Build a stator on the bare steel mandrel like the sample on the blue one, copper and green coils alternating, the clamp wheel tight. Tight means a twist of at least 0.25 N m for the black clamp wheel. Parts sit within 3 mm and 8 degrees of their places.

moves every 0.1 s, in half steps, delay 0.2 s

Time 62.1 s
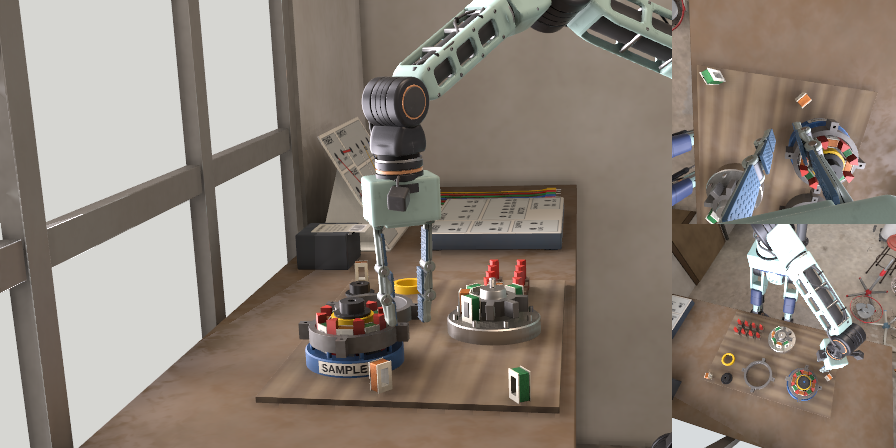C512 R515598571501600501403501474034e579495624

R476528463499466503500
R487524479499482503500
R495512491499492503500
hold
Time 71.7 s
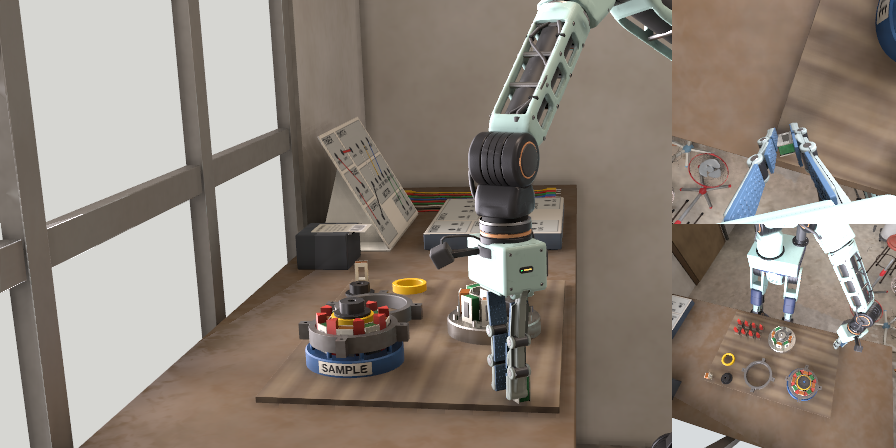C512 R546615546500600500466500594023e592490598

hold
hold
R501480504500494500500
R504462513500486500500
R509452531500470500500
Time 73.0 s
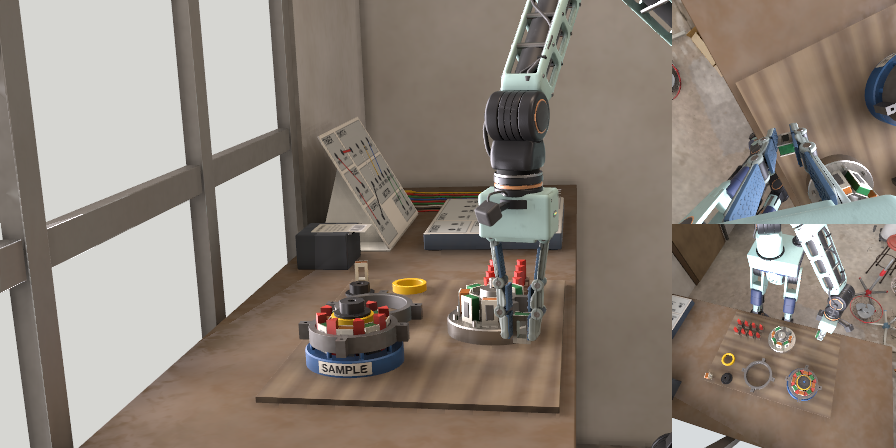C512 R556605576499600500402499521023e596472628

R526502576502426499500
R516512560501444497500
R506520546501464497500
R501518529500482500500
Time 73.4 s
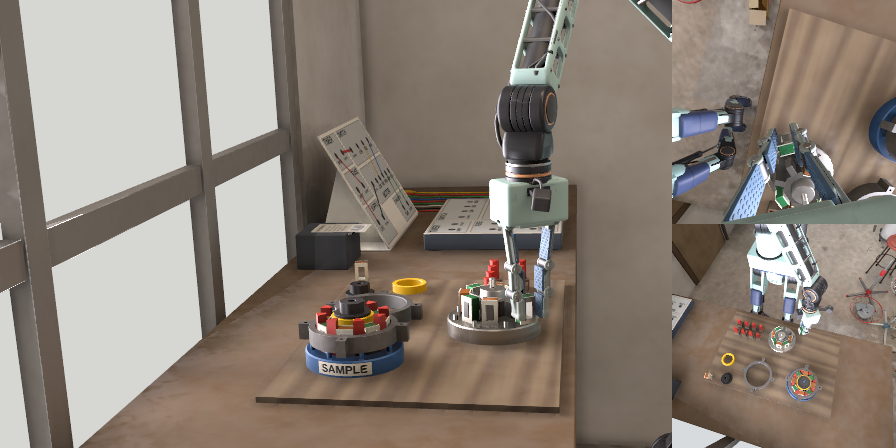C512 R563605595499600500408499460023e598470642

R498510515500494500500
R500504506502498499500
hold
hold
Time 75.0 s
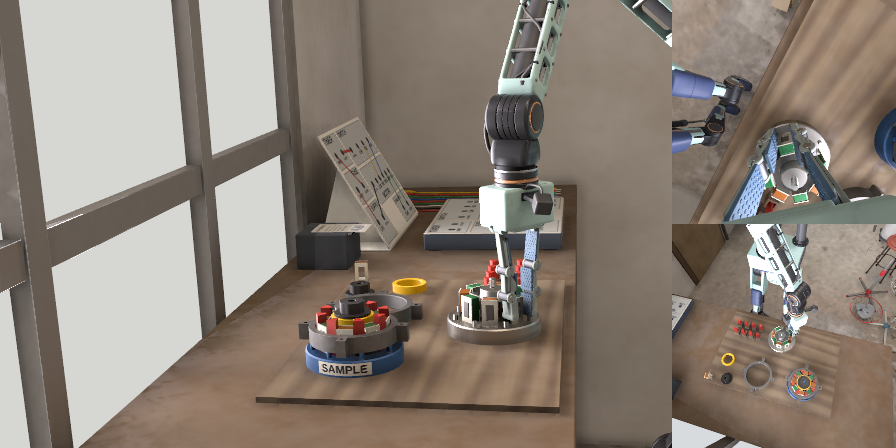C512 R560609605500600501414501448023e597472648

hold
R498500501500498500515
R498500501500498500505
hold
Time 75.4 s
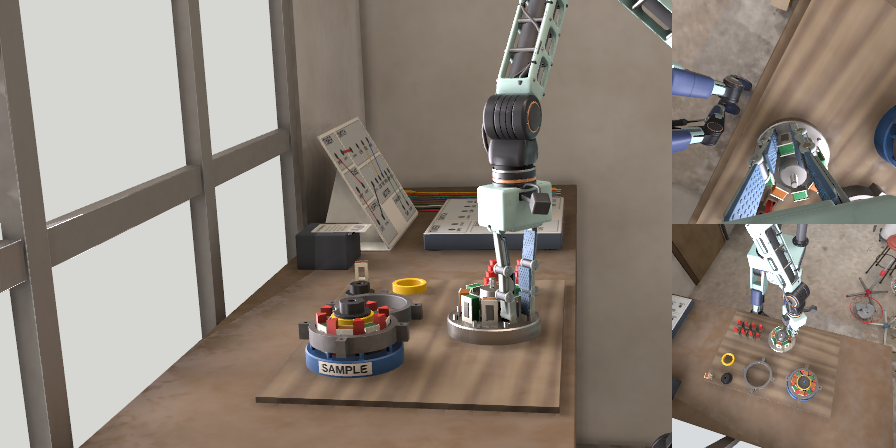C512 R559609606500600501415501448023e597472649

hold
R502500499
R503498497
R503482497
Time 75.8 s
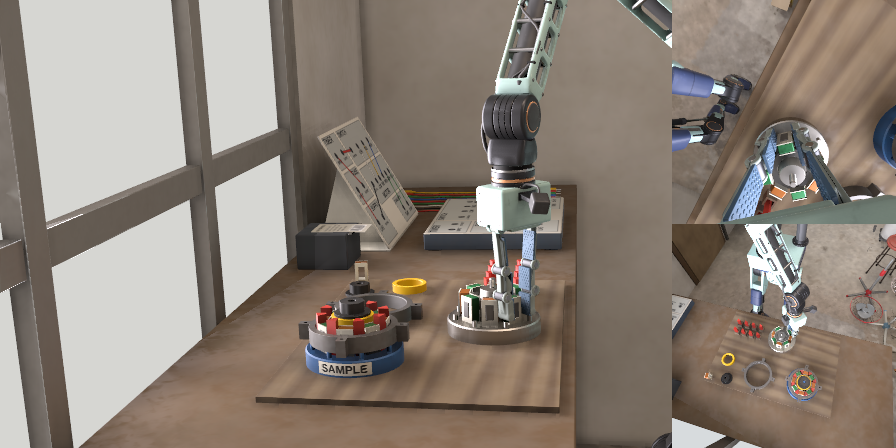C512 R559609606500600501415500447028e597472649

R503454497
R501438502
R495438510500502500500
R484456524500506500500
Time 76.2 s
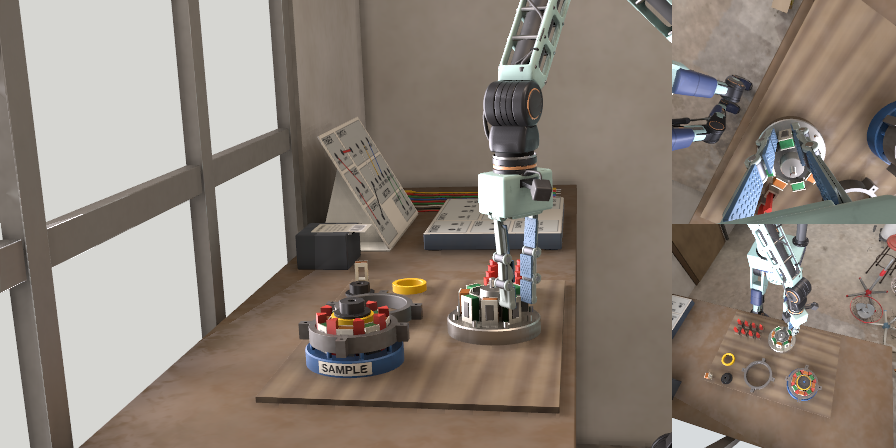C512 R560602605500600501415500447028e600469649

R476480539500508500500
R467498554500510500500
R456502568499512498500
R448502581499514498506
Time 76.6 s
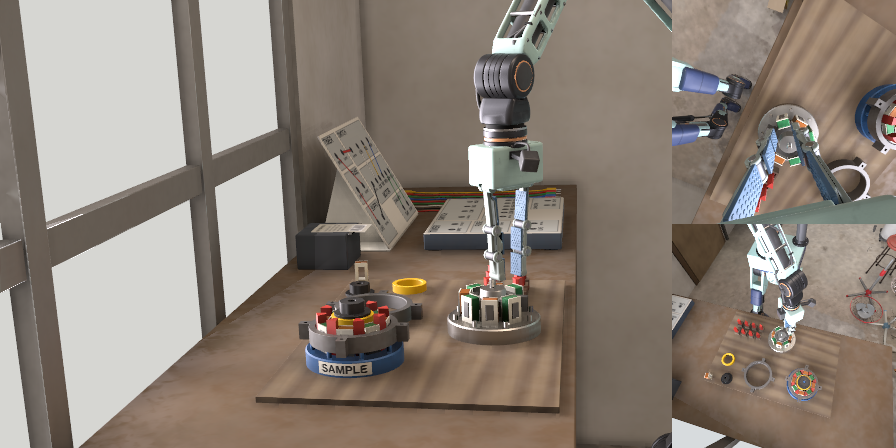C512 R555594613499600501412500452028e606465654

R437500595500518500500
R431500607501520502500
R430502612501520502500
R427502617501522502500
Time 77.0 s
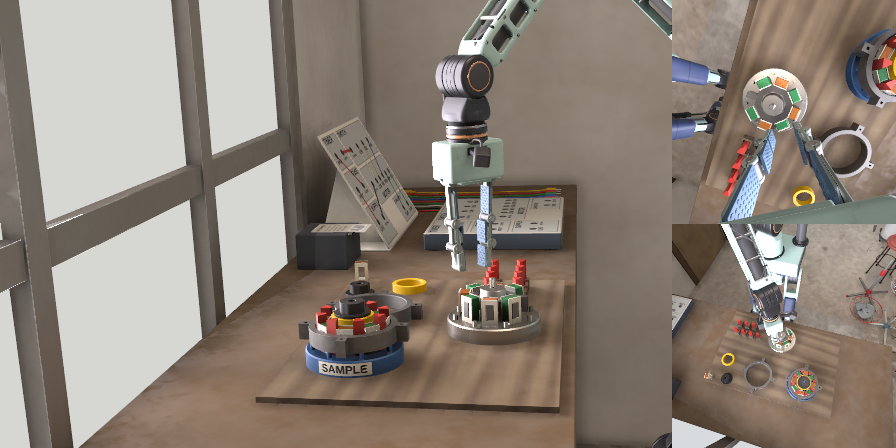C512 R544594630500600500407500462034e604468661

R427500617500522500500
R427498615502522499500e478546544
R425498615503522501500
R427500615501520502500
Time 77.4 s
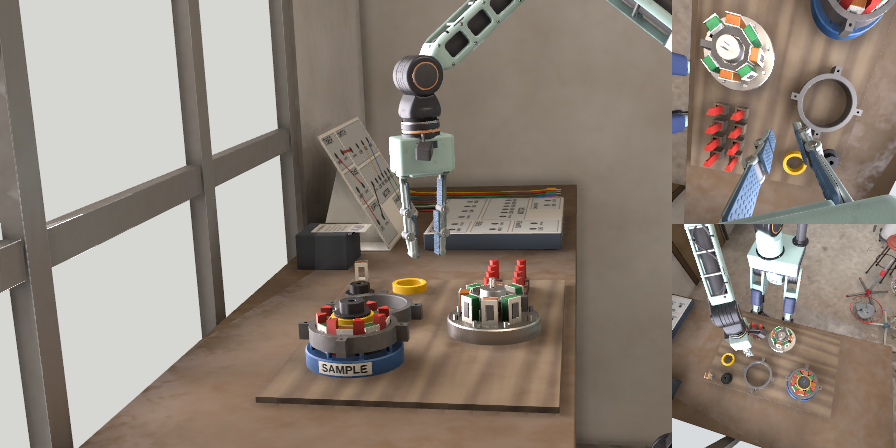C512 R526594659501600500402501480034e600479674

R431500609501520502500
R438500597503518501500
R446502584503516501500
R454512569503512503500
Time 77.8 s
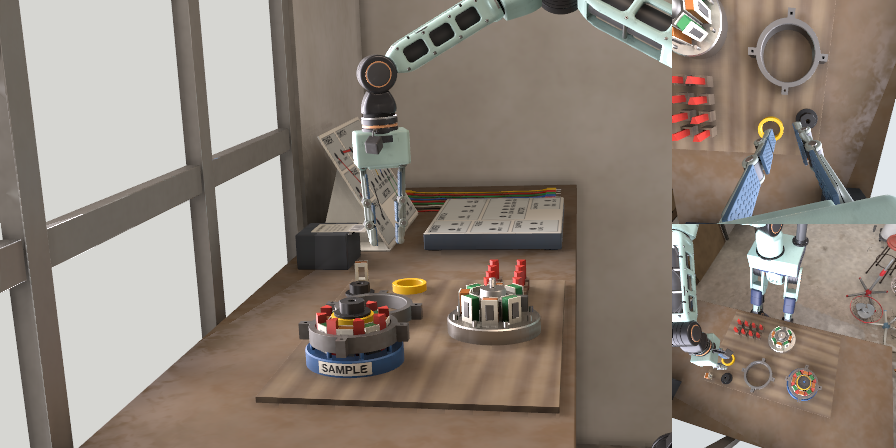C512 R513594681501600499400501494034e595489680

R463528555503510503500
R474540537503508501500
R482544524
R490532514501502502500
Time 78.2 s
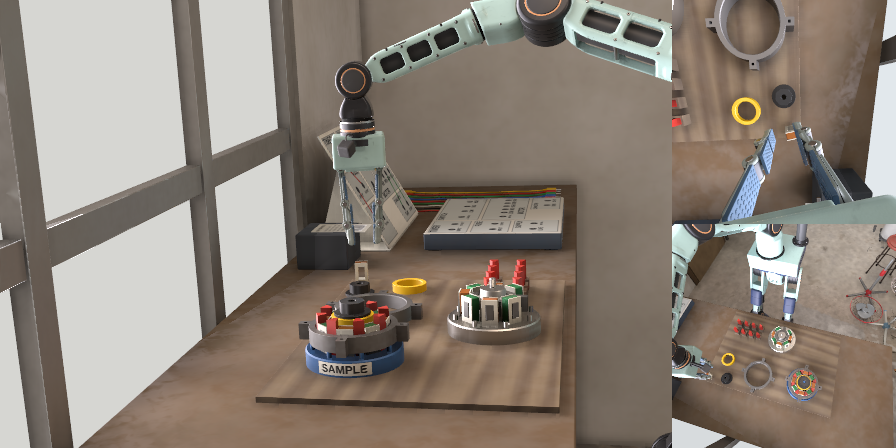C512 R504598695501600500400501503034e588503682

R495514506
hold
hold
R500500500
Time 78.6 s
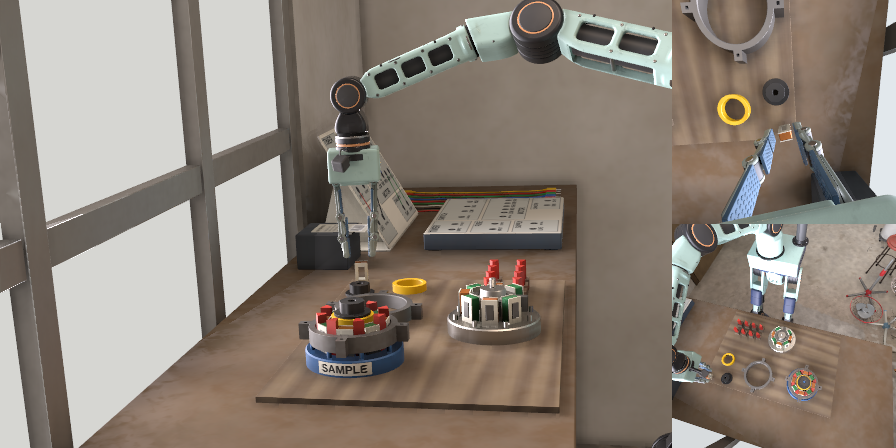C512 R502604698500600500400500504034e585509682

R500502500
R500514500500502500500
R499528498500504500500
R499540498
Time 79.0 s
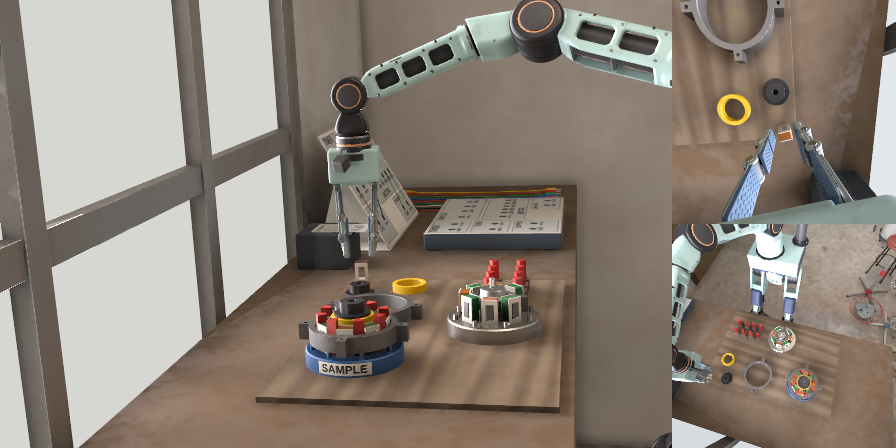C512 R502604698500600500400500504034e585509682

R499544498
R499536498
R498522501
R500512500
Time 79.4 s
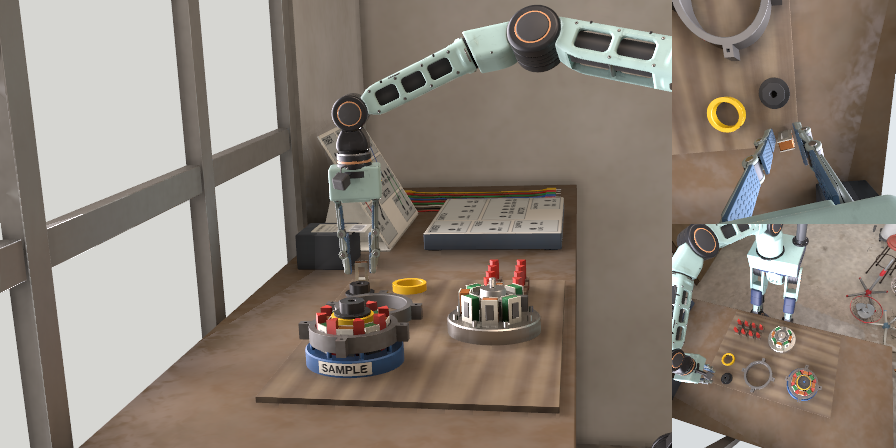C512 R502613697500600500400500506034e584513682

R500504500
hold
R501498502500500500478
hold
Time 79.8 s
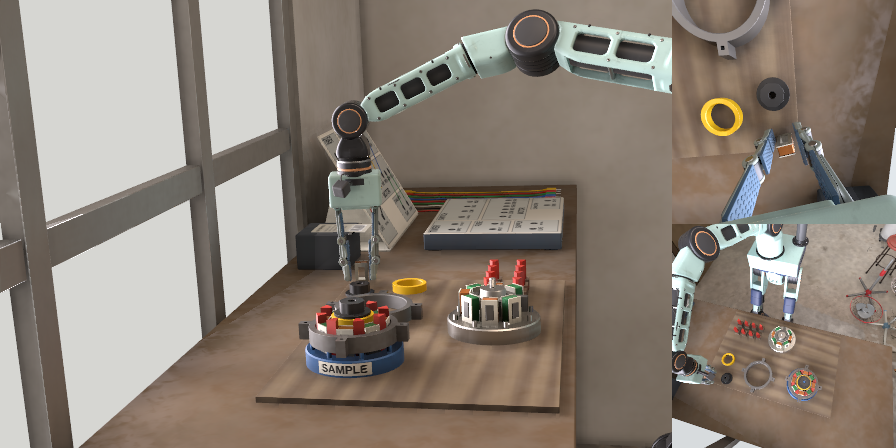C512 R502615697500600500400500506034e583515682

R500500500
hold
hold
hold
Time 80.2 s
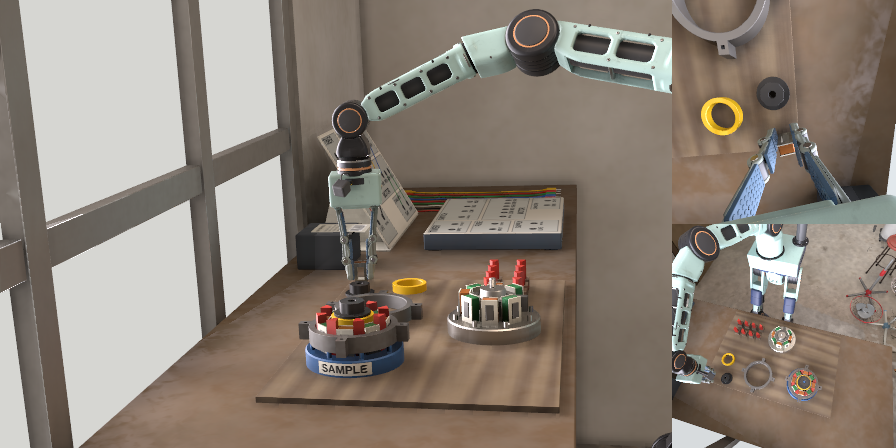C512 R502615698500600500400500506023e583515682

hold
hold
R505480496500498500500
R509456489500496500500
R518430478500490500500
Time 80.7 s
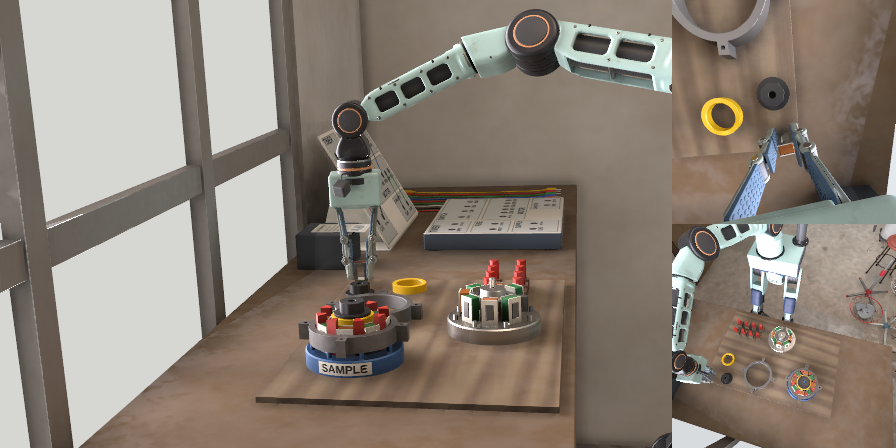C512 R502615698500600500400500506023e583515682

R527420466500484500500
R540432454500478500500e539424503
R550458445499472498500
R560480431499466498500
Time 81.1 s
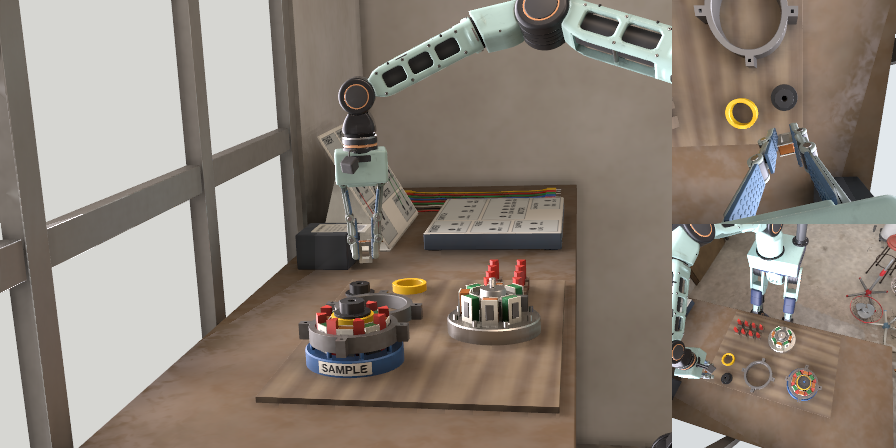C512 R506602693499600501400499499023e589501682

R569492420499462498500
R579498409499458498500
R584500401497454499500
R586502400499454498500
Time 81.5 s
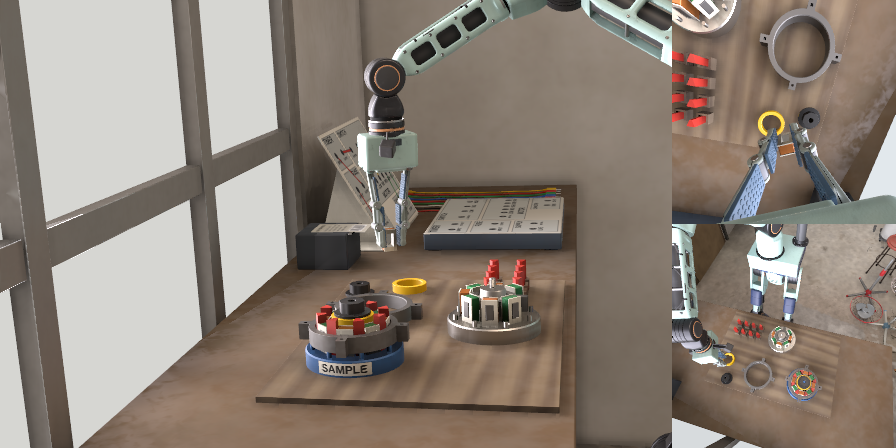C512 R518596678499600501403499474023e598486681

R585500403499454496500
R583500401499452496500
R583500403497452499500e523468480
R585500403497454499500e523470478
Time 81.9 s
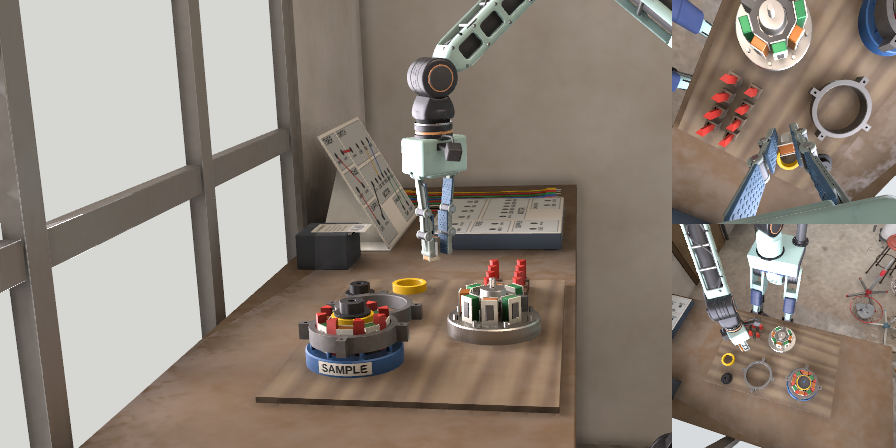C512 R539596654499600501421500439023e608472674

R586498404499454498500e518472471
R582500408499456498500
R572500415499460498500
R562500429499466498500
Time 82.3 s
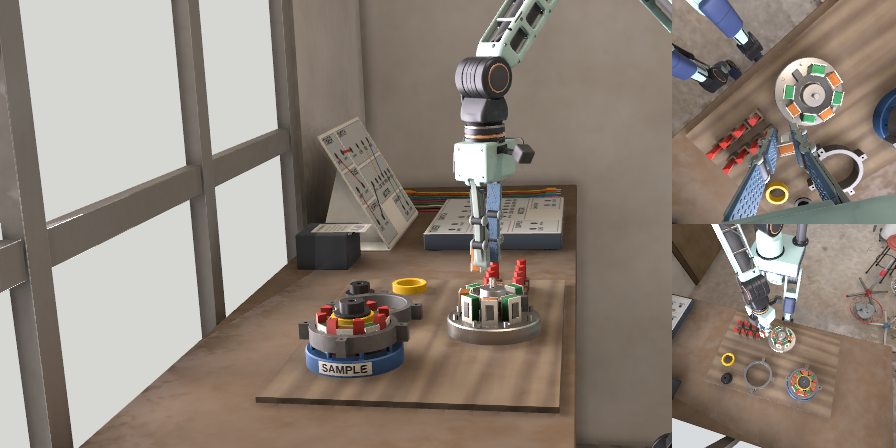C512 R558596632499600501447500415023e612465668

R552500438499472498500
R542510452497478499500
R529524464497482499500
R514548479499488498500
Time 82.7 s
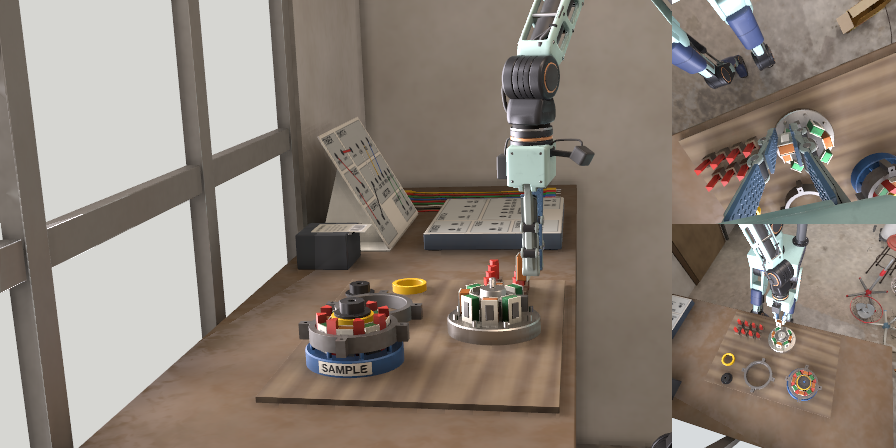C512 R570596618499600501467501405023e613463662

R501562489500494500500
R492548496
R492522500
R496506501
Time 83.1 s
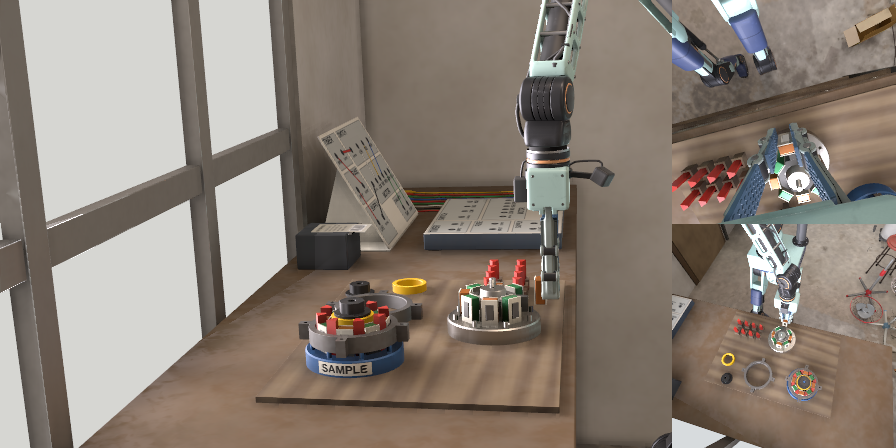C512 R573607613500600500477500403023e603468659

hold
hold
hold
R496500501500498500500
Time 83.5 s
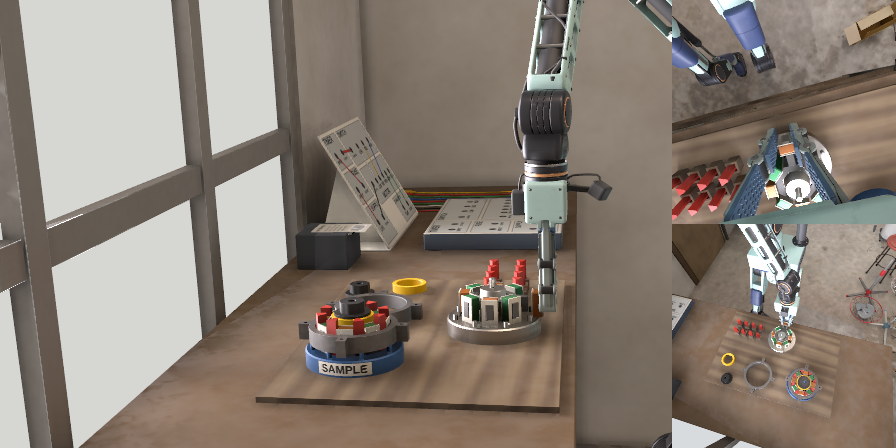C512 R572608613499600500477500403023e602469658

R492502500
R492502500
R492500500
R489500504
